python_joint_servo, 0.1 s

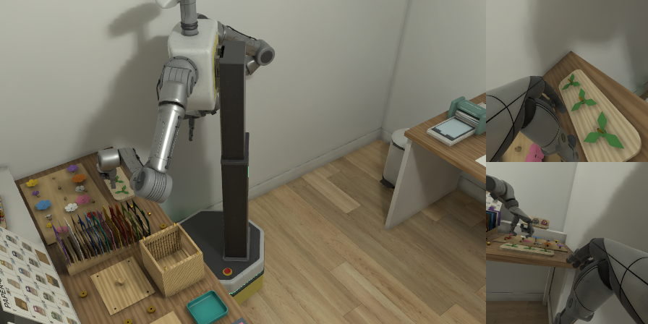R joints -55 37 -25 134 106 -5 -76, 161 -140 58, 32 54 -78, 87 16 47, 104, tips 9 -10 133, 25 112 135, 6 113 135, -11 113 131. L joints 6 60 -52 128 33 -42 5, 402 222 55, 3 2 -100, -53 85 0, 26, tips 15 -22 122, 17 -80 124, 7 -47 80, -11 -43 71. Torso joints 868. Base. Camera -226 1709 1349, 3 -79 -62, -100 -4 0
right.servo_j([-0.957, 0.645, -0.444, 2.339, 1.847, -0.094, -1.332])
right.gripper.move(0.104)
right.move_thumb(0.009, -0.010, 0.133)
right.move_index(0.025, 0.112, 0.135)
right.move_middle(0.006, 0.113, 0.135)
right.move_ring(-0.011, 0.113, 0.131)
left.servo_j([0.104, 1.051, -0.915, 2.234, 0.569, -0.736, 0.094])
left.gripper.move(0.026)
left.move_thumb(0.015, -0.022, 0.122)
left.move_index(0.017, -0.080, 0.124)
left.move_middle(0.007, -0.047, 0.080)
left.move_ring(-0.011, -0.043, 0.071)
torso.move(0.868)
base.move(0.000, 0.000, 0.000)

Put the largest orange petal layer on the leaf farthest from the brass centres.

right.move_middle(0.007, 0.113, 0.135)
left.servo_j([0.229, 0.980, -0.929, 2.148, 0.636, -0.782, 0.101])
left.gripper.move(0.029)
left.move_thumb(0.014, -0.019, 0.122)
left.move_index(0.016, -0.082, 0.124)
